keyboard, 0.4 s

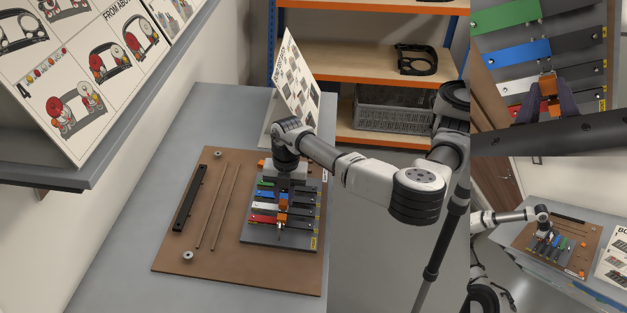R 114 844 921, 0 100 0, 98 0 -20, 24. Base. Camera 915, -1 60 80, 100 2 0

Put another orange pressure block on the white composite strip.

> d1 f2 s1 x9
